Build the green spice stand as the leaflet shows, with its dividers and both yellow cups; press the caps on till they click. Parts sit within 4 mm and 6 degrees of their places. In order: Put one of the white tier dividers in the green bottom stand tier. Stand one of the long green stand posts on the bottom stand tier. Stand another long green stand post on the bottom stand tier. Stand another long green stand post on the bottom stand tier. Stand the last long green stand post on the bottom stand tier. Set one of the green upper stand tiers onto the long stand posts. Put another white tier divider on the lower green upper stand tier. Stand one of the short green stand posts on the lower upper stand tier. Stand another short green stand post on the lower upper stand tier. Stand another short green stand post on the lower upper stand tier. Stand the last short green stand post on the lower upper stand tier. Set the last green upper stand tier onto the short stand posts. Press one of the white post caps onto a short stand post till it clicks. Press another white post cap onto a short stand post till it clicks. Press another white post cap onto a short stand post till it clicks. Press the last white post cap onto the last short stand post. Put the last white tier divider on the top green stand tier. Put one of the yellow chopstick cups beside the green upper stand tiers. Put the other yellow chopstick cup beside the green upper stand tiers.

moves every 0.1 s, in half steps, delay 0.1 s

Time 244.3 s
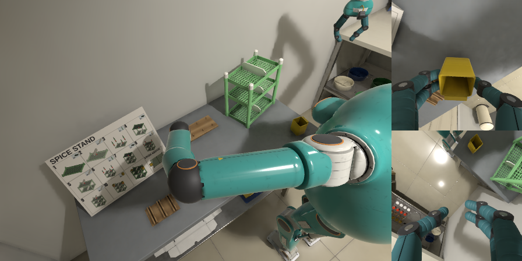C550 R640627469500600500404500527028t500477645i512522646m488522647e707591446 L466697361493598482597503478049t500533645i512467646m488467647e483607306

L525462550506464503500
L525466548506464501500
L526470546506464501500
L524470546506462501500
L526472546506462501500
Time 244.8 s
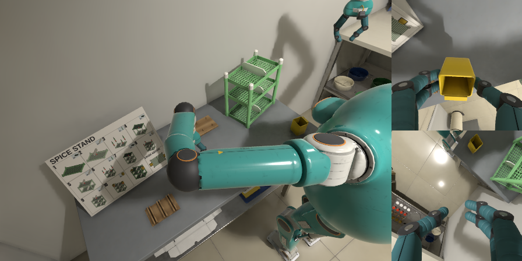C550 R640628469500600500404500527028t500477645i512522646m488522647e707591446 L472688374496599486599505509049t500533645i512467646m488467647e483606311

L524472544504464502500
L526474542504464502500
L526476542506462501500
L526476542504464502500e501490530
L524478540504464500500
